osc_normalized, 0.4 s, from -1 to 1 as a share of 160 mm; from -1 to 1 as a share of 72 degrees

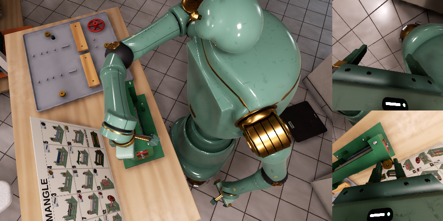R 438 107 1036, 0 0 -100, 29 96 0, 33. L 75 344 423, 1 0 -100, 0 -100 0, 110. Base. Camera 402 331 1765, -15 -39 -91, -94 35 1

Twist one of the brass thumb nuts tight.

[-0.002, -0.002, -0.003, -0.002, -0.004, 0.678, 0.41, 0.000, 0.000, 0.000, 0.000, 0.000, 0.000, -1.00, 0.000, 0.000, 0.000]
